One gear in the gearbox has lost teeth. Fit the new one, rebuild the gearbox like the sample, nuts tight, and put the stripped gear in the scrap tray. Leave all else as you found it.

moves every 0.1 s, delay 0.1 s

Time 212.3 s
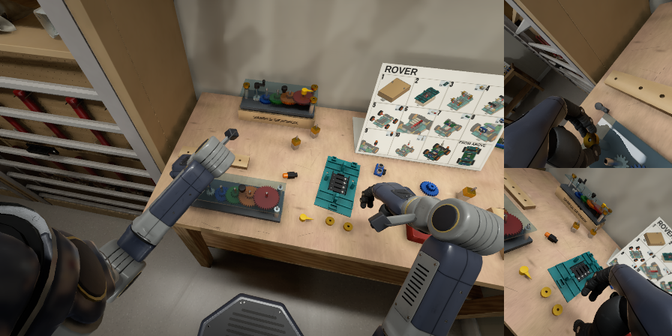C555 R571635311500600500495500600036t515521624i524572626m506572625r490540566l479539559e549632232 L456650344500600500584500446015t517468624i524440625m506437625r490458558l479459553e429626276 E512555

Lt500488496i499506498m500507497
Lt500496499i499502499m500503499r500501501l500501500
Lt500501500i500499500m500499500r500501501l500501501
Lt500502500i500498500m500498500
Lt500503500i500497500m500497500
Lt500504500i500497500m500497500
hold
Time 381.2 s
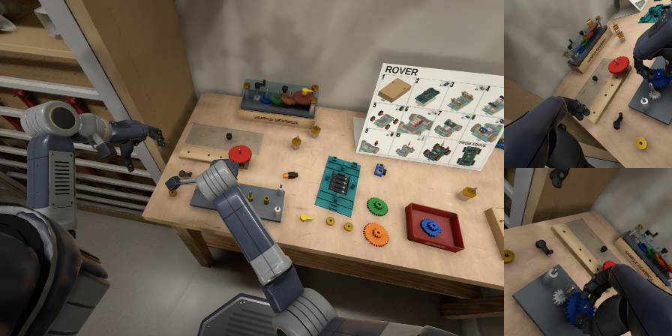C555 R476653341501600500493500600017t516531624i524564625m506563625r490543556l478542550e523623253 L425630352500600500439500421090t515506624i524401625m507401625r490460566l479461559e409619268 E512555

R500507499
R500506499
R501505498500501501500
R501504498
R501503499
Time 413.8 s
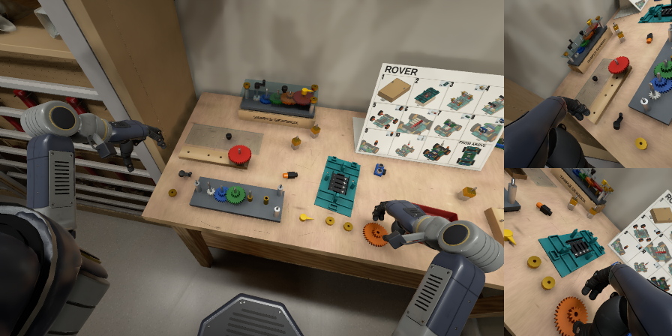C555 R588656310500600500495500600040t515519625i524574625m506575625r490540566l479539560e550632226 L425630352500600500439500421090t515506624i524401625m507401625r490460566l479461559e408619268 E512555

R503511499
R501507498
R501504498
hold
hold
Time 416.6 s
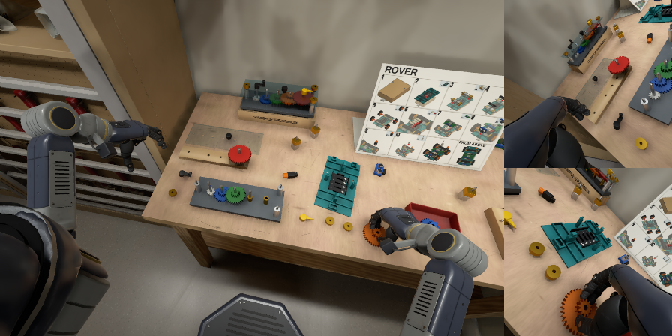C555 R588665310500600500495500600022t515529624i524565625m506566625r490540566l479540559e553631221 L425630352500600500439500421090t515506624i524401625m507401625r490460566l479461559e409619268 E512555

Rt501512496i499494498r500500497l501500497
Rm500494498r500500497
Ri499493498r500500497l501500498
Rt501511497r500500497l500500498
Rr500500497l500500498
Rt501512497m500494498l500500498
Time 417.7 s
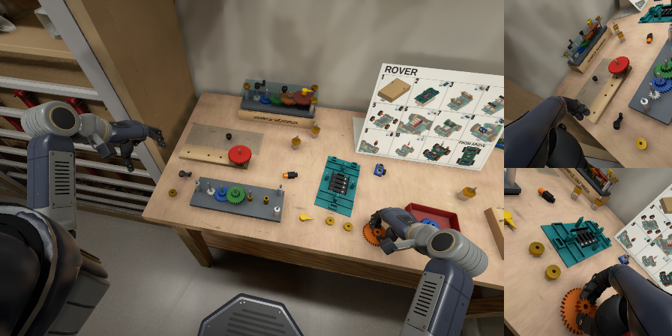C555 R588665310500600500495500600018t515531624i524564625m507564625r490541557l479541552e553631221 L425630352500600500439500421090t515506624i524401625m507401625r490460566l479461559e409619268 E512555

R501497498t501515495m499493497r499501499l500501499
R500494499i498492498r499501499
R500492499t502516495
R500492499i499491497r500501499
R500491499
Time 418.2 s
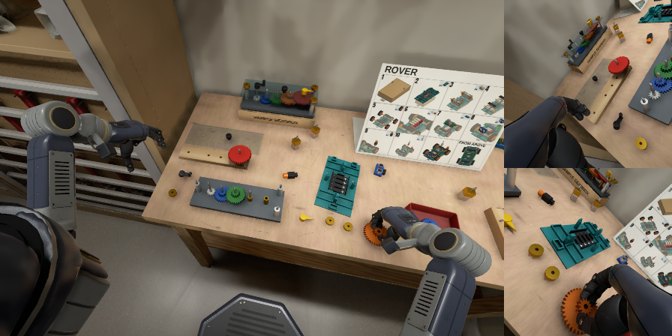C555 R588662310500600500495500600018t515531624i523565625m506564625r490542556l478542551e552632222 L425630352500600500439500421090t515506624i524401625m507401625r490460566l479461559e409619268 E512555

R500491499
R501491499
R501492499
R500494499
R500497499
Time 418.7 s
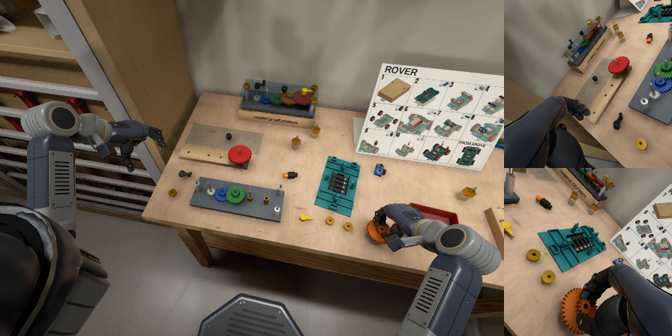C555 R589658310500600500495500600018t515531624i524564625m506564624r490543556l478542551e551632225 L425630352500600500439500421090t515506624i524401625m507401625r490460566l479461559e409619268 E512555

hold
hold
R498495500
R495489500
R492484501
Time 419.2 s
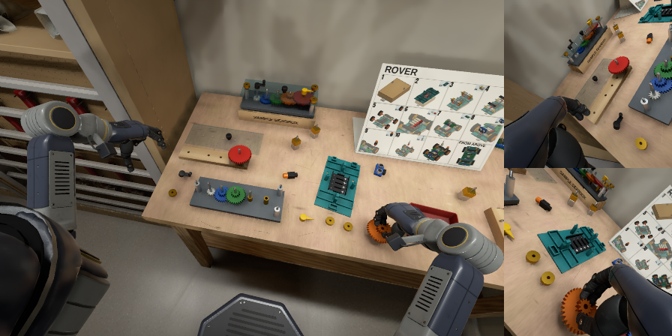C555 R588656310500600500495500600018t515531624i524564625m506564624r490543556l478542551e551632226 L425630352500600500439500421090t515506624i524401625m507401625r490460566l479461559e409619268 E512555

R489481502
R482481504
R476482506
R468484509
R462487511
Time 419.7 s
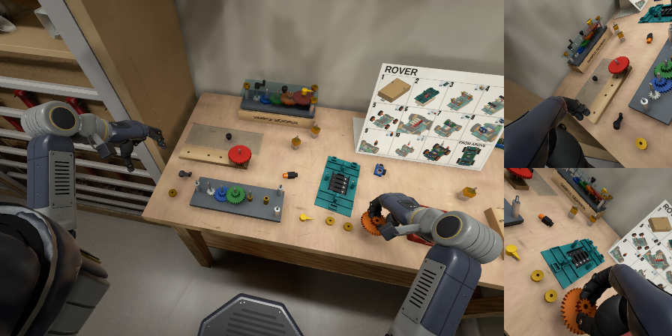C555 R578646313500600500495500600018t515531624i524564625m506564624r490543556l478542551e551632228 L425630352500600500439500421090t515506624i524401625m507401625r490460566l479461559e409619268 E512555

R459488511
R457487510
R456490511
R456494512
R456497513500499500500
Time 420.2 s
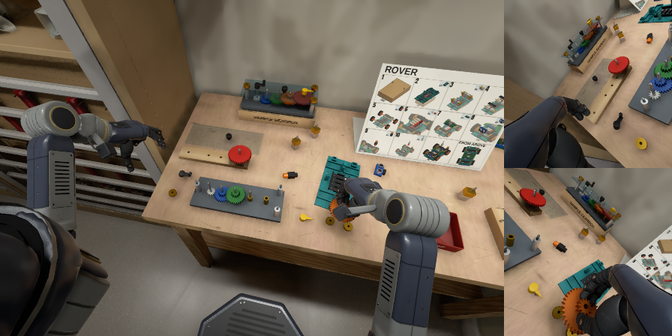C555 R554640320500600500495500600018t515531624i524564625m506564624r490543556l478542551e550632231 L425630352500600500439500421090t515506624i524401625m507401625r490460566l479461559e409619268 E512555

R455499513
R455500512
R455500511501499501500
R454499512e481497514
R454499512
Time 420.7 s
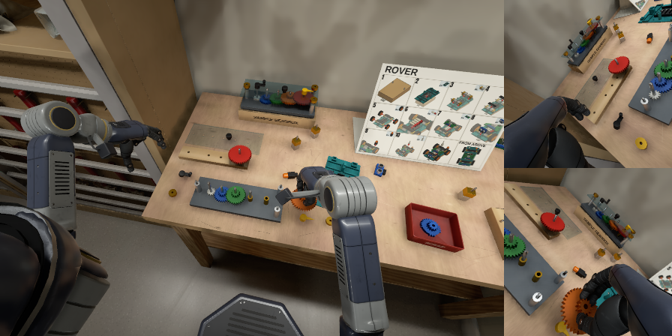C555 R528640327500600500494500600018t515531624i524564625m506564624r490543556l478542551e543632239 L425630352500600500439500421090t515506624i524401625m507401625r490460566l479461559e409619268 E512555

R455499512500499500500
R458499512
R463501510
R469503508
R473504506
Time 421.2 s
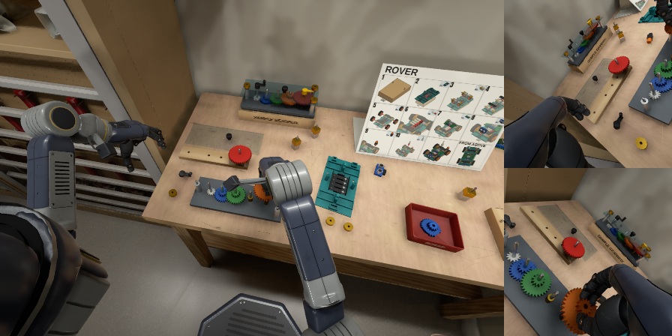C555 R505641334500600500493500600018t515531624i524564625m506564624r490543556l478542551e533628246 L425630352500600500439500421090t515506624i524401625m507401625r490460566l479461559e409619268 E512555

R478505504
R487506502
R496506500
R501506498i498490497
R501506498
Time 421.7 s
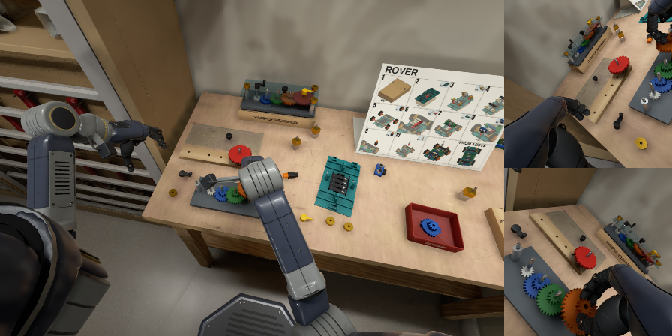C555 R497644336500600500493500600018t515531624i524564625m506564624r490543556l478542551e531628247 L425630352500600500439500421090t515506624i524401625m507401625r490460566l479461559e409619268 E512555

R501504499
R501502499
R501501499
hold
hold
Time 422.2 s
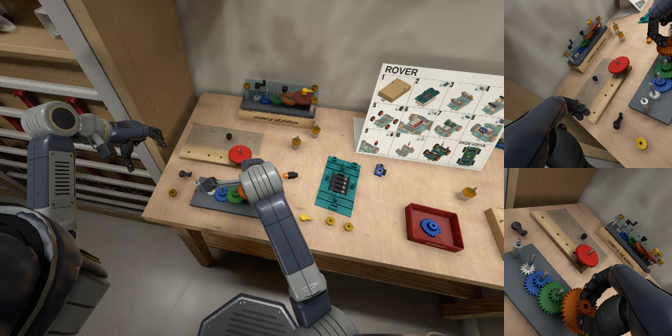C555 R497646336500600500493500600018t515531624i524564625m506564624r490543556l478542551e532628247 L425630352500600500439500421090t515506624i524401625m507401625r490460566l479461559e409619268 E512555

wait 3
R501500499
R501502498
R501502498
R501501499500499500500
R501501499
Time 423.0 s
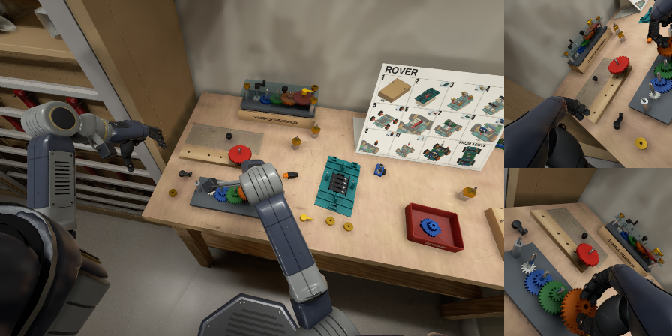C555 R497647336500600500492500600018t515531624i524564625m506564624r490543556l478542551e532628246 L425630352500600500439500421090t515506624i524401625m507401625r490460566l479461559e409619268 E512555

R501502499
hold
R501501499
R501501499
hold
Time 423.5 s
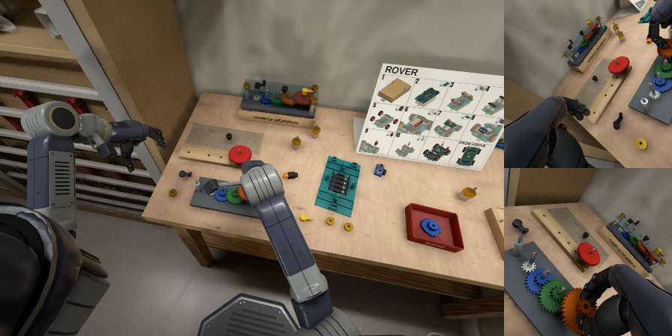C555 R497648336500600500492500600018t515531624i524564625m506564624r490543556l478542551e533628246 L425630352500600500439500421090t515506624i524401625m507401625r490460566l479461559e409619268 E512555

hold
R500501499
R500503498
R501504498
R501504498
R501502499
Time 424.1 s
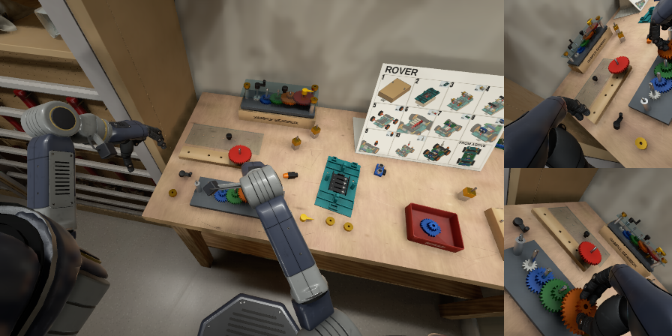C555 R497650336500600500492500600018t515531624i524564625m506564624r490543556l478542551e533629246 L425630352500600500439500421090t515506624i524401625m507401625r490460566l479461559e409619268 E512555

hold
hold
R501502499
R501504499
R501505499
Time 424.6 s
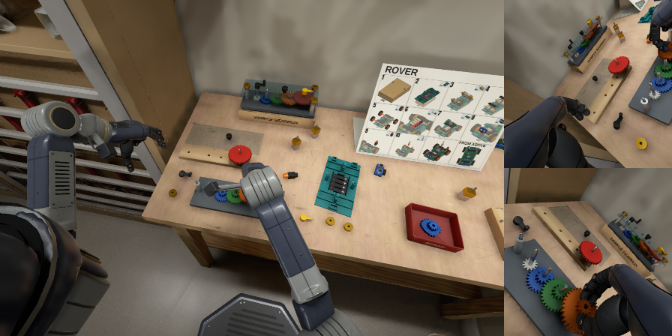C555 R497651336500600500492500600018t515531624i524564625m506564624r490543556l478542551e534629245 L425630352500600500439500421090t515506624i524401625m507401625r490460566l479461559e409619268 E512555

R500504499
R500502499
hold
hold
R501500499
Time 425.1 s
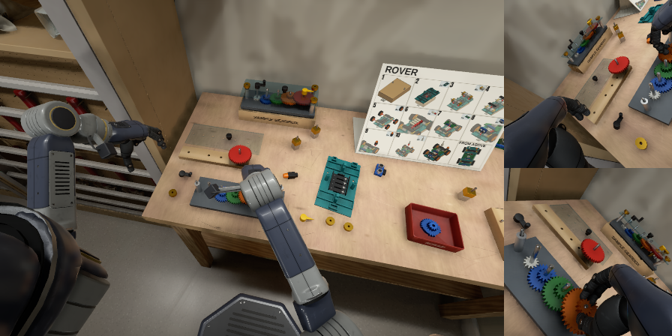C555 R497653336500600500492500600018t515531624i524564625m506564624r490543556l478542551e534629245 L425630352500600500439500421090t515506624i524401625m507401625r490460566l479461559e409619268 E512555

R501501499
R501502499
R501502499
R501502499
R501503499
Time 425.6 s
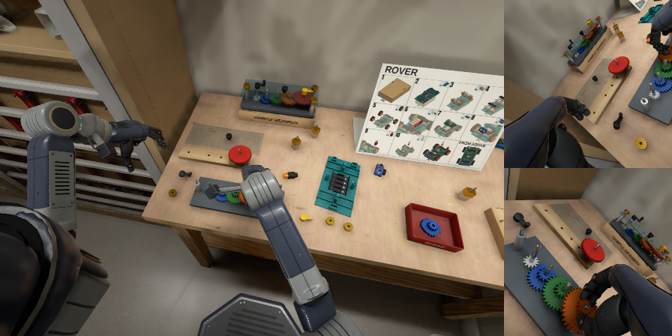C555 R497654336500600500492500600016t515532623i524563625m506563624r490543556l478542551e534629245 L425630352500600500439500421090t515506624i524401625m507401625r490460566l479461559e409619268 E512555

R501503499t502516495i498490497m501493498
R501503498
R501503498
Ri499491498
hold
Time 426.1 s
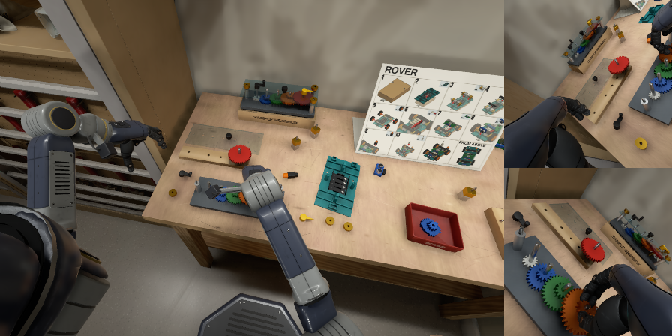C555 R497654337500600501492499600011t515534623i523561624m507561624r490543555l478542551e535629245 L425630352500600500439500421090t515506624i524401625m507401625r490460566l479461559e409619268 E512555

hold
hold
R500500498t502511497i499494498m500497499
R500498498t502508498i499495498m500498499
R499497498500501500500t501505499i499497499m500499500
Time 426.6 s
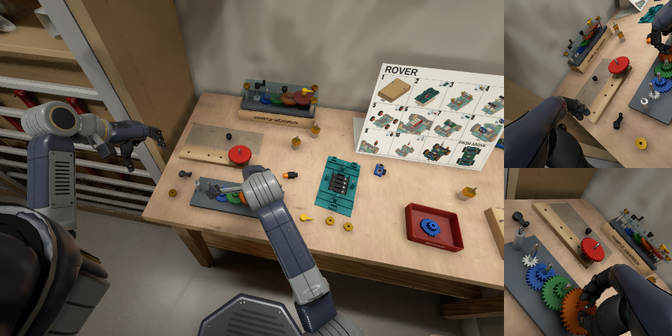C555 R497654336500600500492500600011t515535623i523561625m507561624r490543555l479542551e535629245 L425630352500600500439500421090t515506624i524401625m507401625r490460566l479461559e409619268 E512555

R499496499500502500500t501502499i499498499m499500500
R500497499500502500500t501500500i500499500m499501500r500500501
R501499499500502500500t500498500i500501500m500502500r500499502l500499502
R501499499t500501500i500499500m500501500r500499503
Rt500505499i500497499m500498500r500500502
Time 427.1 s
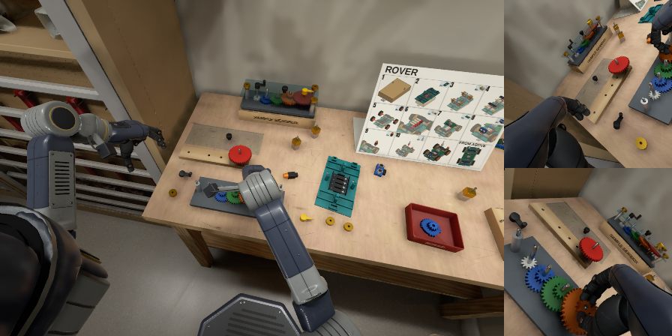C555 R497653336501600500495500600014t515533623i523562625m506563624r490542557l479541552e534629245 L425630352500600500439500421090t515506624i524401625m507401625r490460566l479461559e409619268 E512555

Rt501511497i499494498m500495498r500501500
Rt501512496i499493498m500494498r500501498l500501499
Rt501510497
R500500499t501508498i500495499m499496499
Rt501506499i500496499l500500499
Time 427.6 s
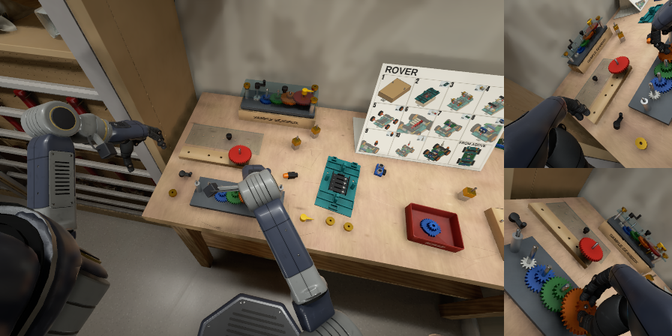C555 R497653336500600500495500600012t515534623i523561625m506561624r490543556l478542552e534629245 L425630352500600500439500421090t515506624i524401625m507401625r490460566l479461559e409619268 E512555

R501501498500501500500t501504499i500497499m500498499
R501501498t501502499i500498499
R500501499500501500500t500501500i500499500m500499500r500499501l500499501
R500500499500502500500t500501500m500500501r500499502l500499502
R501499499500500500500t500501500i499500500m500501500r500499503l500499503
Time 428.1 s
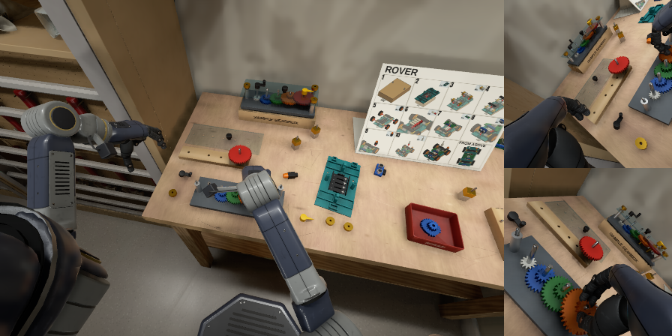C555 R497654336501600500498500600014t515532624i524561625m506561625r490542557l478541552e534629245 L425630352500600500439500421090t515506624i524401625m507401625r490460566l479461559e409619268 E512555

Rt500501500r500499503
R501500499500498501500r500499503l501499503
Rt500500499i501500500r500499503
R501500499t500499500l500499502
R500500499m500500501r500500502
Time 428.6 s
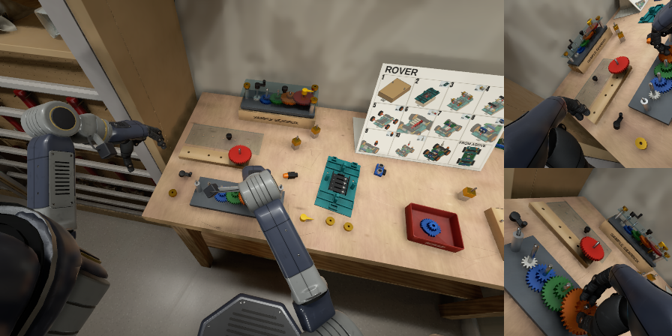C555 R497654336500600500495500600015t515532624i524562625m506562624r490541562l479540556e534629245 L425630352500600500439500421090t515506624i524401625m507401625r490460566l479461559e409619268 E512555

Rt500503499i500498499m500499500
Rt501509498i499497499m500497499r500500499l500501499
Rr500500497l501501498
Ri499497499m500497499
Rt500505498r500501497l500501498
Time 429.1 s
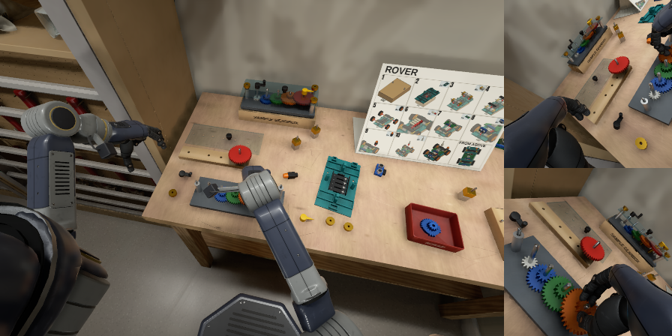C555 R497654336500600500495500600013t515534624i523562625m506562625r490541560l479540555e534629245 L425630352500600500439500421090t515506624i524401625m507401625r490460566l479461559e409619268 E512555

R501500499t500503499i500498500m500499500r500501497l500500498
R501501499t500501500i500499500r500501498l500501498
R501502499r500501500l499500500
R501503499t500501500r500500502l500500501
Rt500501500m499500500l500499502
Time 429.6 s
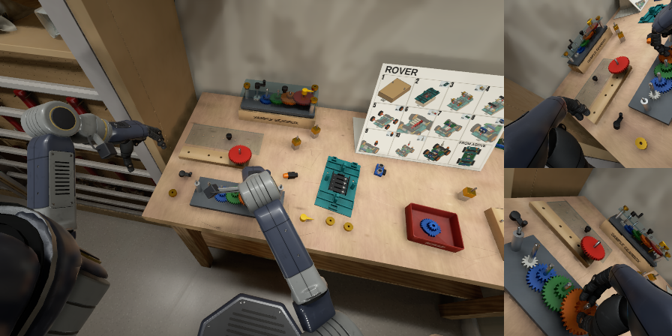C555 R497655336500600500495500600014t515532624i524562625m506562625r490542559l478541553e534629245 L425630352500600500439500421090t515506624i524401625m507401625r490460566l479461559e409619268 E512555

R501501498i500499500r500499503l501499502
Ri501500500l500499502
Rt500500499m501500500r500499502l500500502
R500500499i499500500l500500502
Rt501500500i499500500l500500501
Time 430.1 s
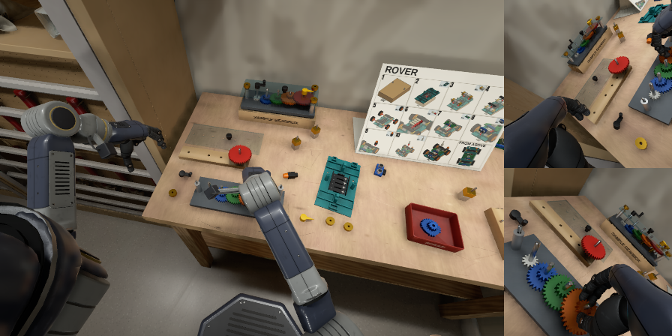C555 R497656336500600500495500600015t515532624i524562625m506562625r490541562l479540556e535629245 L425630352500600500439500421090t515506624i524401625m507401625r490460566l479461559e409619268 E512555

Rt500500501m499500500l500500499
R501499499t500500501i501501500m499501500r500501499
Rt500498500i501502500m499503500
Rt500497500i501504500m500504500
Rt500495500i500505500m500505500
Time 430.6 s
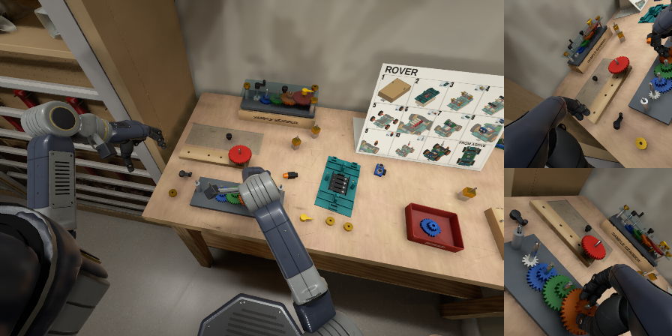C555 R497655336500600500495500600020t515530624i524564625m505565625r490542561l479540555e535629245 L425630352500600500439500421090t515506624i524401625m507401625r490460566l479461559e409619268 E512555

Rt500491500i500509500m500508500r500500502l500500502
Rt500492500i499507500l500499502
Rm501505500l500499503
Rr500499503
Rl500500502
